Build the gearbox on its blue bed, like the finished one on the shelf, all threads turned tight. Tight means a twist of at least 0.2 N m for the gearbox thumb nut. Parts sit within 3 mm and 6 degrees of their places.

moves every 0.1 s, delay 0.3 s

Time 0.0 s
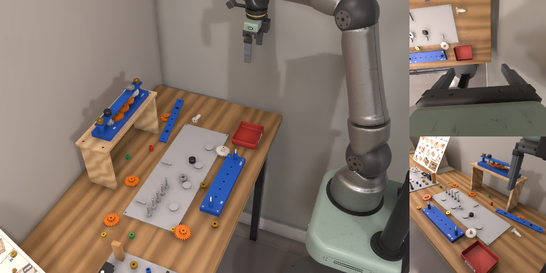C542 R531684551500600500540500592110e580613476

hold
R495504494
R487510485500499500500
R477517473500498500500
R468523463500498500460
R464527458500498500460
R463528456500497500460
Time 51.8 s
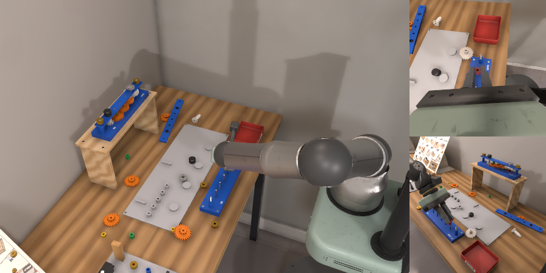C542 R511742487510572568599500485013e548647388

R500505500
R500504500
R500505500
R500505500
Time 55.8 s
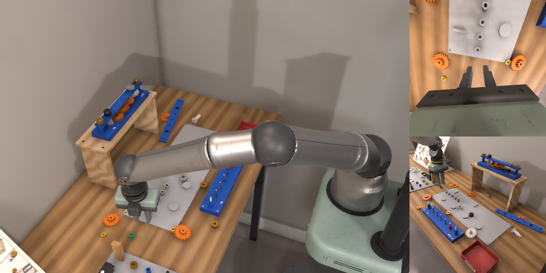C542 R440747426501600505599499486025e523657411

hold
hold
hold
hold
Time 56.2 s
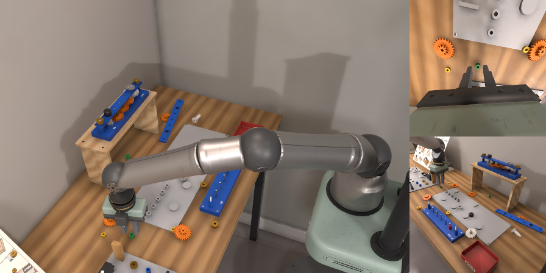C542 R435751422501600500599499486025e520662413

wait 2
R500504500
R501509500
R501513500e499507496
R500514500
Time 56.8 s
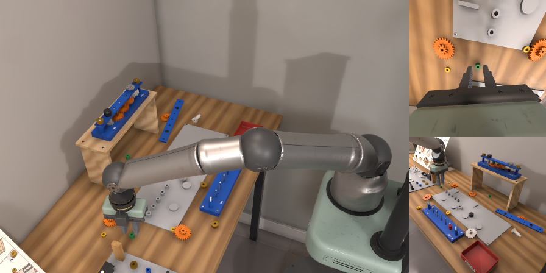C542 R435751422500600500599500486025e520662413

R500509500
hold
hold
R500500500500500501475
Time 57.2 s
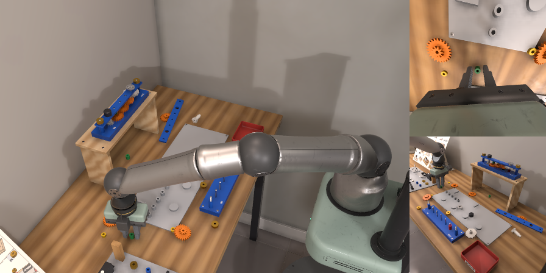C542 R435757422501600500599499486025e519665412

hold
hold
hold
hold
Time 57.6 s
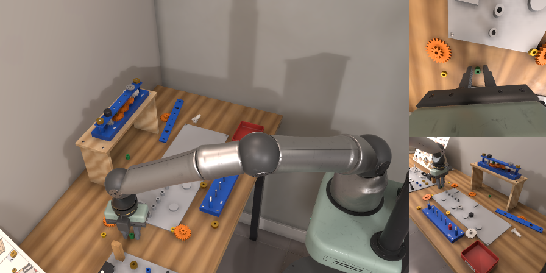C542 R435757422500600500599500486014e519665412

hold
R500497500
R502493501
R511486508
R522482517
R533483527
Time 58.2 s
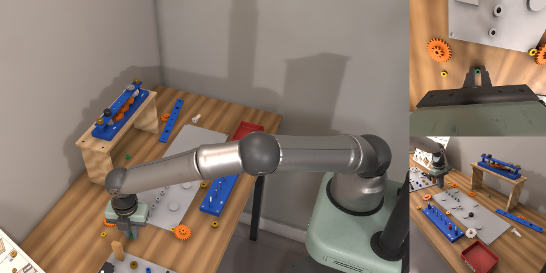C542 R435756422500600500599500486013e519664412

R541488534
R545491536
R545491536
R545491536e522471510
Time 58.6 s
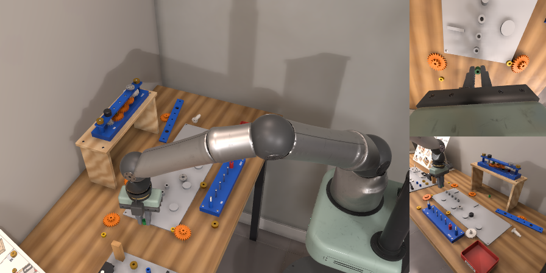C542 R447749431499600500599501486013e525652413

R545491536
R545492536
R545491537
R546491536
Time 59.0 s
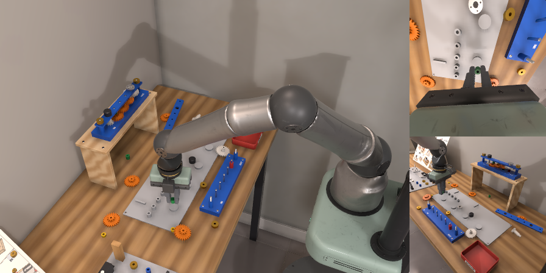C542 R470745449499600500599501486013e538634420

R546491536
R545492536
R543494535
R536501529
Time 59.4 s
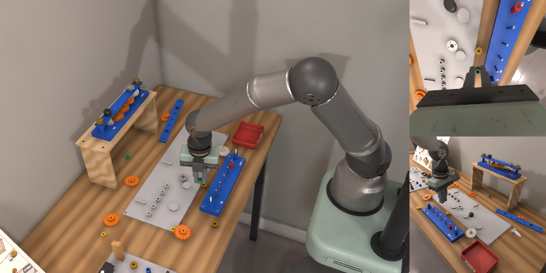C542 R488741463499600500599501486013e546625426

R526507521
R513509511
R504507503
R500504501
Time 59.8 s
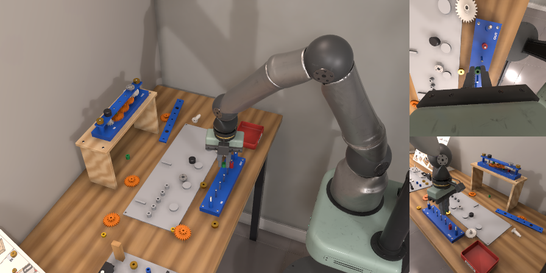C542 R505741477499600500599501486013e555618435

hold
hold
hold
hold
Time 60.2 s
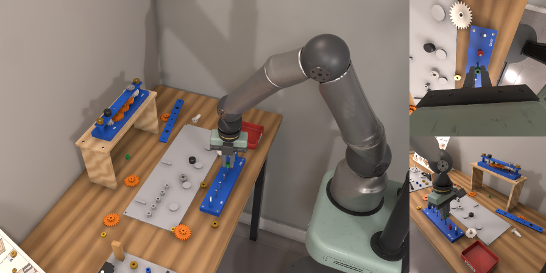C542 R507743479500600500599500486013e554618437

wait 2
R500500499499499500500
R500501499498498500500
R500502500498494500500
R500503500498489500500
R500503500499486500500
R500503500500485500500
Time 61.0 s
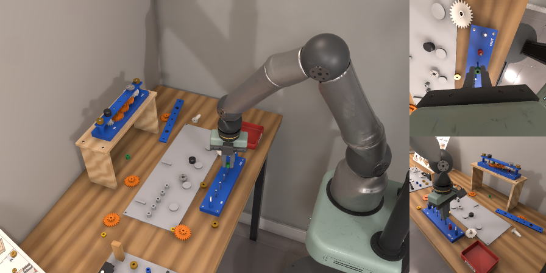C542 R507743478500600499599500487013e554618438

R500504500501488500500
R500505500502495501500
R500505500502499501500
R500505500502500500500
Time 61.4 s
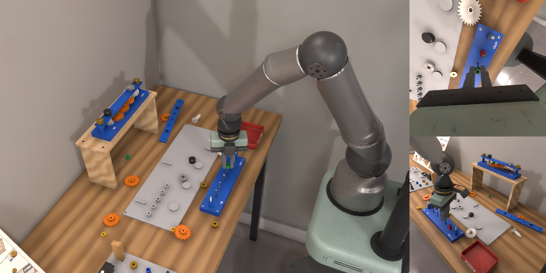C542 R507745479500600497600500510013e553619441

R500505500
R500505500
R500505500
R500505500
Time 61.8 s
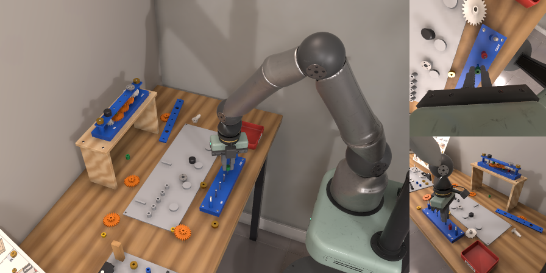C542 R507747479500600500599500512013e552619440

R501504500
R500504500
R500505500
R500505500
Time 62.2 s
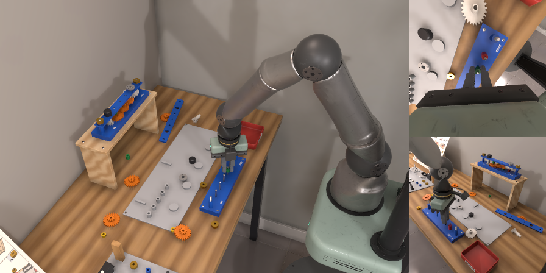C542 R507749479500600500599500512013e550620440

R500505500e496503498
R500505500e496503498
R500504500e497502500
Re499500501
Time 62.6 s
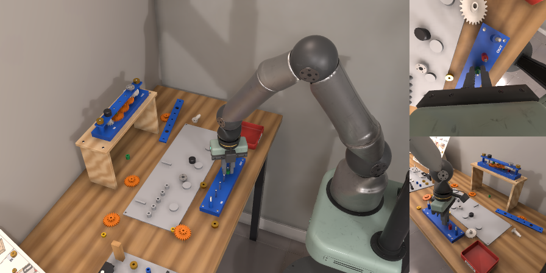C542 R507751479500600500599500512013e549621441

R500500500500500500510
R500500500500500500509
hold
hold
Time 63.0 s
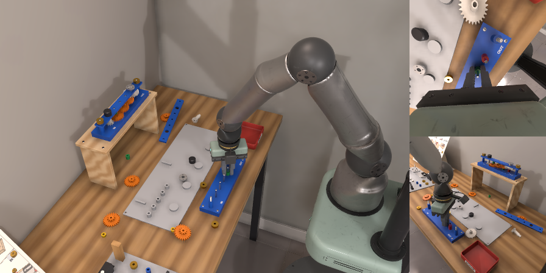C542 R507752479500600500599500512013e548622440

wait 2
R500493500
R500484500
R498472499500499500500
R493463496500498500500
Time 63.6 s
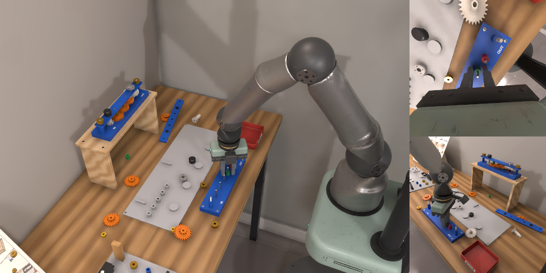C542 R507752479500600500599500512022e548622440

R479465487501495501500
R464473478501490502503
R454489472502487502500
R450503470503486502500
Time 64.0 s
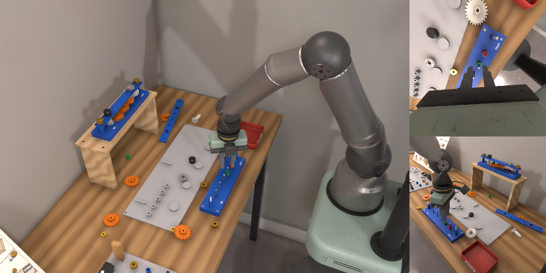C542 R506741478499600500599501514022e556617439

R448509469502486502500e471520481
R448509468502486503500
R448510468503486503500
R448510469503486503500
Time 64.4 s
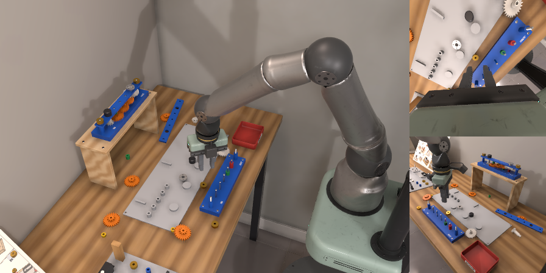C542 R487735467496600503595503531025e553620433

R448510469503486503500
R448509469503486503500
R448509469503486502500
R447510469503486502500
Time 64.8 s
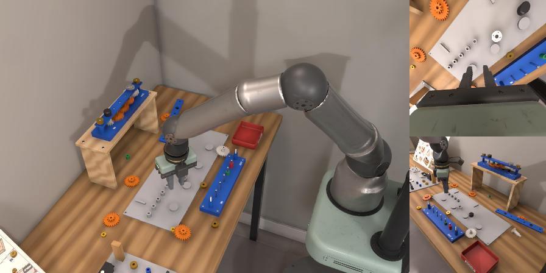C542 R464739453492600506586504551025e540630426

R447510469503486503500
R448510469503486503500
R451512472504487502500
R455514476503488502500
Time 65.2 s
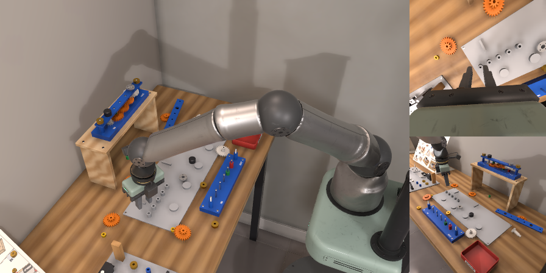C542 R441743439488599509573503568025e528645421

R468516483502492502500
R482516492501496501500
R492510497
R497504500
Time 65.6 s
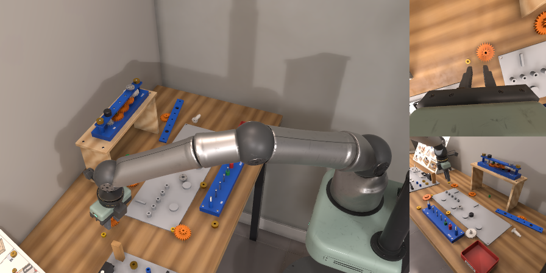C542 R419748426484598511558500582025e516666420

hold
hold
hold
hold
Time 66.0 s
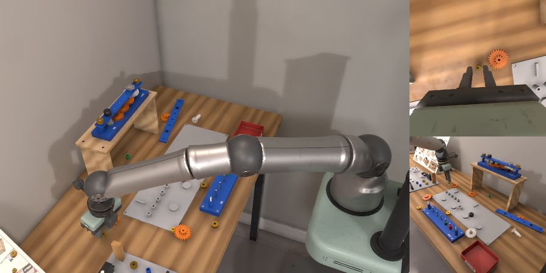C542 R414752424483598511555500584025e512674421

hold
R499504501
R499508501
R499511501
R499509501
R499506501
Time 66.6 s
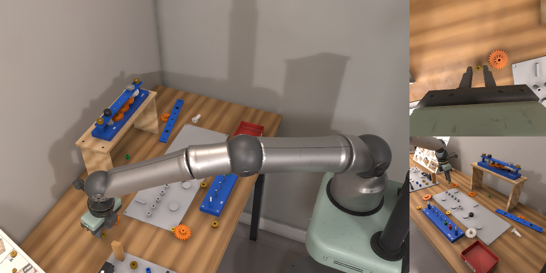C542 R414753424483598511555500584025e512674421

hold
hold
R500500500500499500475
hold
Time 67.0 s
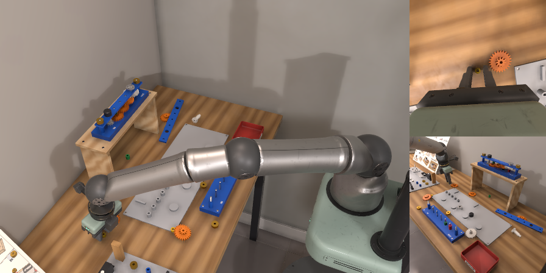C542 R414757424483598511555500584025e511677421

hold
hold
hold
hold
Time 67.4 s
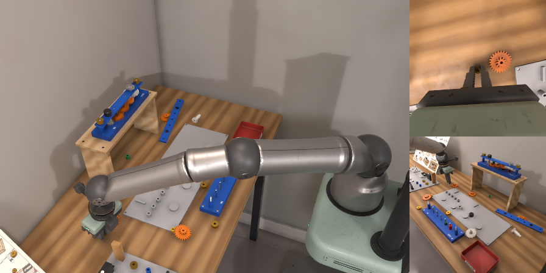C542 R414757424483598511554500584013e511676421

R500496500
R503492501
R515486507
R529482514e521454490
R543483521e528445492
R552489527
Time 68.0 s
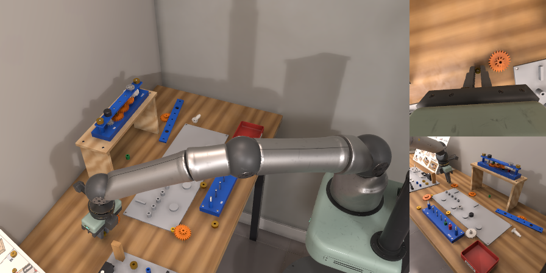C542 R415755425483598511554500584013e514670420

R557491530
R557491530501499499500
R556492530
R556492530500499499500
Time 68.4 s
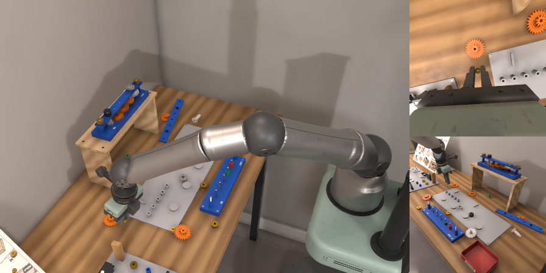C542 R435748435482598511554501584013e527646420

R556492530
R556492530
R556492530
R556492530500499499500
